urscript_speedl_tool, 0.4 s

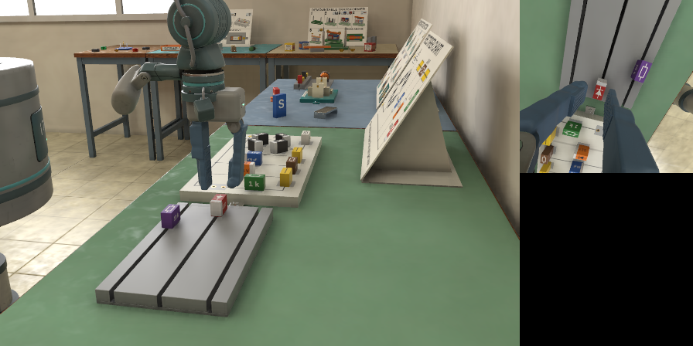R -87 280 797, 0 100 1, -98 0 20, 32. Base. Camera 356, -1 32 95, 100 2 0

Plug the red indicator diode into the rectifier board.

speedl(in_tool([0.002, 0.001, 0.004, 0.00, 0.00, 0.00]), a=5)
rq_move(165)
set_base([0.000, 0.000, 0.000])
